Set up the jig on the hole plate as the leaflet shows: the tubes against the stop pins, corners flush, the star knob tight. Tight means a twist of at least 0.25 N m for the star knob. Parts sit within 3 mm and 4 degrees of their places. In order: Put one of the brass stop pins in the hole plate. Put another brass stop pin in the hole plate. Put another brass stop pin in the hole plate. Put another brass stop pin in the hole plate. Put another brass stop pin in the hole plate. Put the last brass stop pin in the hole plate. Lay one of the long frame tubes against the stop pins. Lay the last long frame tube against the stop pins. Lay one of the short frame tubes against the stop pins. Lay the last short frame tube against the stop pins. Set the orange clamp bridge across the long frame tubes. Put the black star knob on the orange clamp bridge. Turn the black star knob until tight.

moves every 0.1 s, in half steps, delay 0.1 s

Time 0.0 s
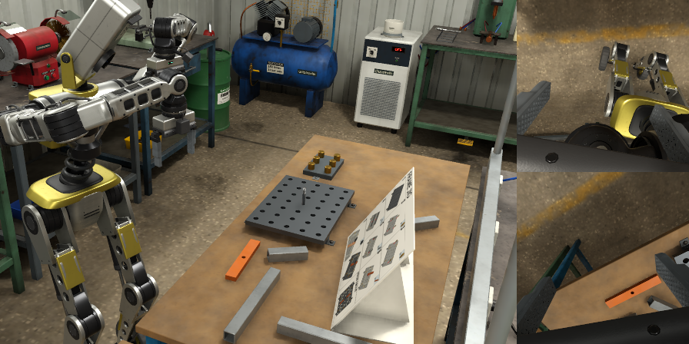C526 R449663600500600500564500577110e392623558 L432645676500600500436500423110e437605746

hold
R500480500
R498446500e495460516
R498410502e486430529
R500384502e482414545
R502372500e479406561
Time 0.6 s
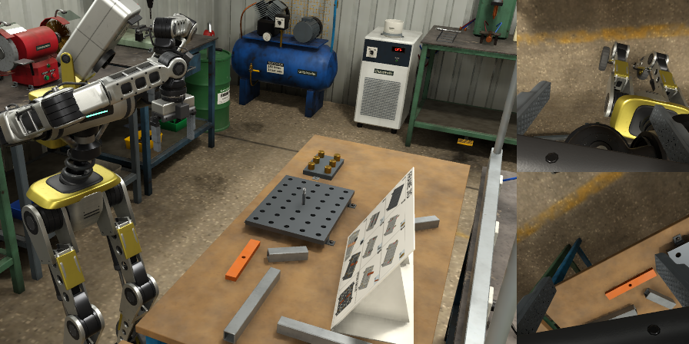C526 R449645600500600500564500577110e389610564 L432645676500600500436500423110e437605746

R502370500e480414573
R500384500e488434571
R500412500e499460560
R500448500
R500482500
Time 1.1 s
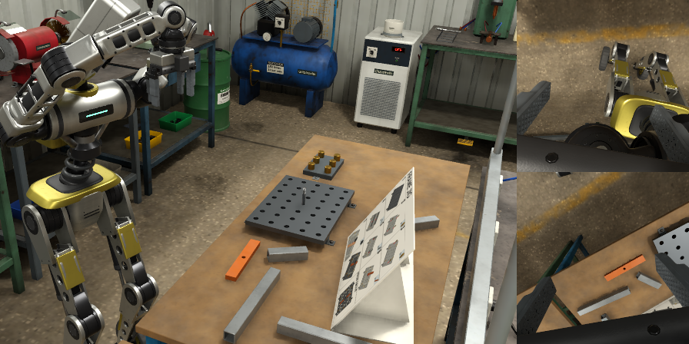C526 R449619600500600500564500577110e387595580 L432645676500600500436500423110e437605746

hold
hold
hold
R502500498
B500500506
R500500500 B500500521
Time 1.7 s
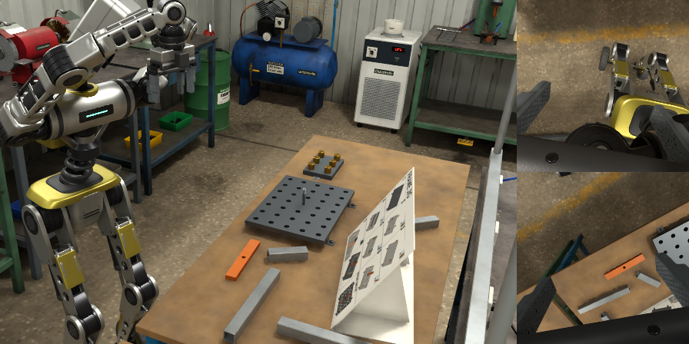C526 R449618600500600500564500577110e387595581 L432645676500600500436500423110e437605747

B500500537
R500500504 B500500546
L500500502 B500500544
B500500531
B501500513
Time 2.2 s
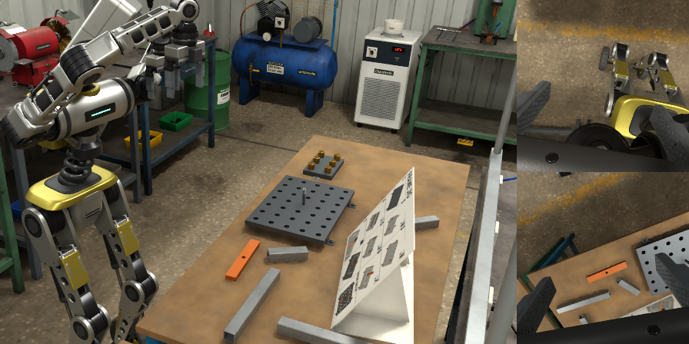C526 R456618613500600500552500585110e398595585 L428645686500600500448500415110e423605756

L500500498 B507500506
B517500510
B528500520
B538501528
B547502535
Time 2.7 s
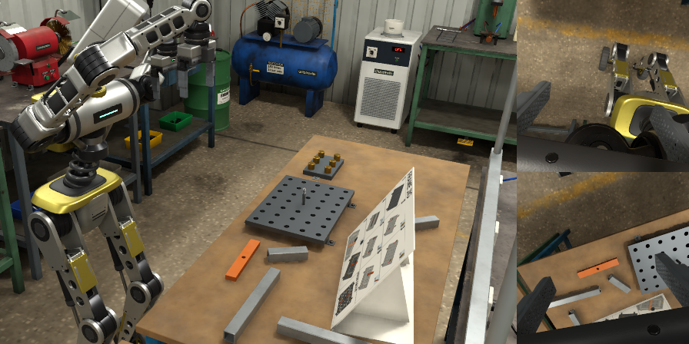C526 R468618613500600500547500588110e411595581 L436645684500600500453500412110e427605754

B554502540
B560502544
B564503547
B566503549
R502500502 B567503550
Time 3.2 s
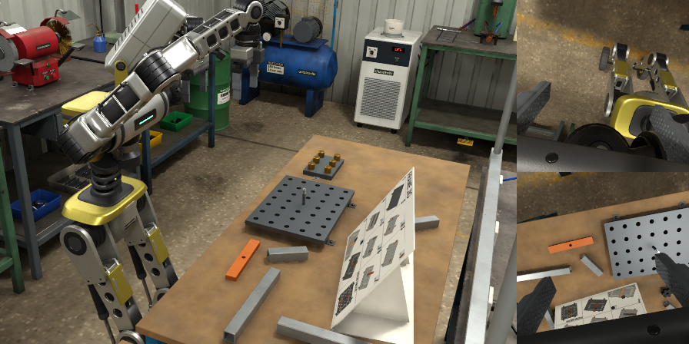C526 R503618616500600500531500595110e453595575 L460645680500600500469500405110e439605748

B566503549
B562503546
B557502542
B551502538
B544502533
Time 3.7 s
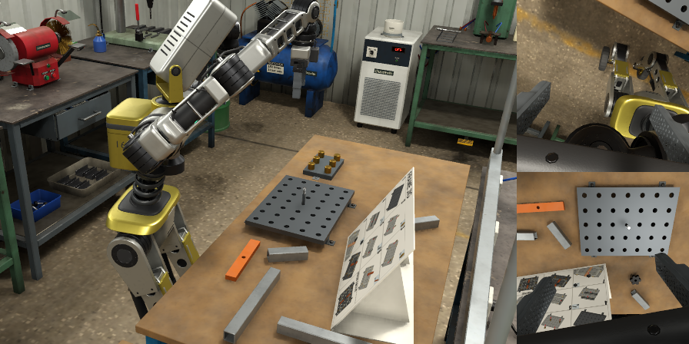C526 R538618626500600500515500599110e495595577 L484645682500600500485500401110e452605744

B535501526
B524500518
R496498498 B513500510
hold
hold
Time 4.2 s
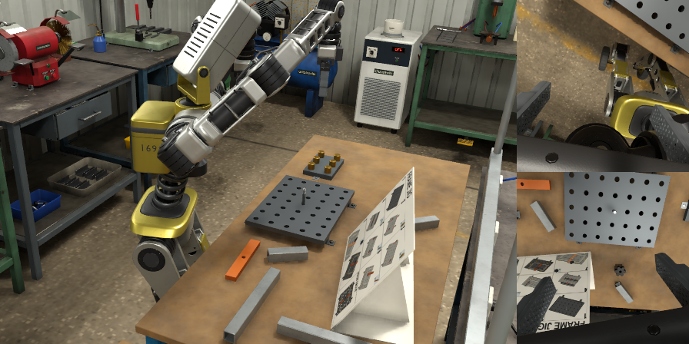C526 R549618630500600500509500600110e509595579 L492645683500600500491500400110e456605744

hold
hold
hold
L500500500500500500460
L500500500500500500460
